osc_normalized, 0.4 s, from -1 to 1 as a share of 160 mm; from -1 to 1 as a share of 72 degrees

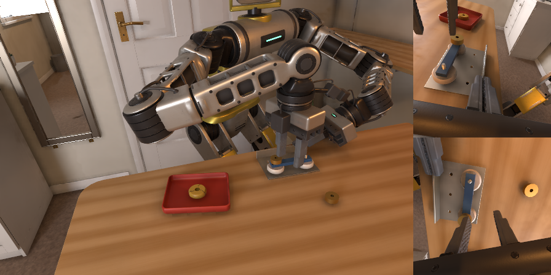R 357 -273 844, -1 0 -100, 98 -19 -1, 40. L 316 -165 802, -50 -74 -45, -83 56 0, 3. Base. Camera 612 -709 1189, -67 55 -51, 67 73 -9

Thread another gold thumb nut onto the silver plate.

[0.191, -0.010, -0.004, -0.002, 0.000, -0.099, 0.28, 0.000, 0.000, 0.000, 0.000, 0.000, 0.000, 0.99, 0.000, 0.000, 0.000]
